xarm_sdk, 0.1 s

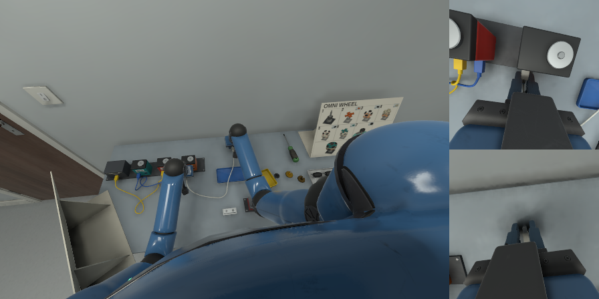R 575 -263 818, 32 -6 -94, -18 -98 0, 23. L 488 27 834, 32 -9 -94, -27 -96 0, 14. Base. Head -22 56. Camera 95 -26 1581, 51 -20 -83, -37 -93 0
right.set_servo_cartesian([574.8, -263.1, 818.0, -179.9, -19.2, -10.6])
right.set_gripper_position(207)
left.set_servo_cartesian([488.5, 26.8, 833.7, 180.0, -19.5, -15.6])
left.set_gripper_position(125)
base.move(0.0, 0.0, 0.0)
head.move(-21.5, 56.4)

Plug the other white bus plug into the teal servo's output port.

right.set_servo_cartesian([576.0, -263.7, 817.4, -179.9, -19.2, -10.6])
left.set_servo_cartesian([490.7, 26.0, 833.7, 179.9, -19.8, -15.5])
left.set_gripper_position(0)
base.move(0.2, -0.1, 0.0)
